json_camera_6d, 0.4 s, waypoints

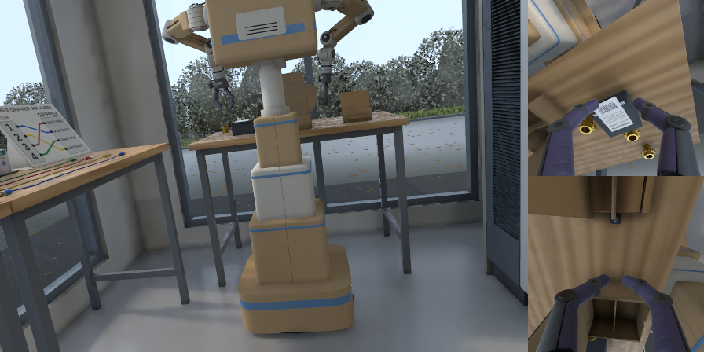R 321 -384 1979, 2 96 28, -11 28 -95, 18, tips 0 -18 146, 0 16 146. L -201 -367 2009, 21 93 31, -84 0 54, 50, tips 0 34 146, 0 -33 147. Base. Camera 1004, -13 -97 -20
{"right": {"position": [0.321, -0.384, 1.979], "rotation": [0.994, 0.011, -0.109, -0.107, 0.280, -0.954], "gripper": 0.018, "thumb": [0.000, -0.018, 0.146], "index": [0.000, 0.016, 0.146]}, "left": {"position": [-0.201, -0.367, 2.009], "rotation": [-0.504, 0.376, -0.778, -0.839, 0.002, 0.544], "gripper": 0.050, "thumb": [0.000, 0.034, 0.146], "index": [0.000, -0.033, 0.147]}, "base": [0.000, 0.000, 0.000]}

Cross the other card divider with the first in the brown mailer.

{"right": {"position": [0.474, -0.387, 1.960], "rotation": [0.985, -0.101, -0.138, -0.096, 0.343, -0.934], "gripper": 0.018, "thumb": [0.000, -0.018, 0.146], "index": [0.000, 0.017, 0.146]}, "left": {"position": [-0.200, -0.367, 2.009], "rotation": [-0.504, 0.375, -0.778, -0.839, 0.001, 0.544], "gripper": 0.051, "thumb": [0.000, 0.034, 0.146], "index": [0.000, -0.034, 0.146]}, "base": [0.000, 0.000, 0.000]}
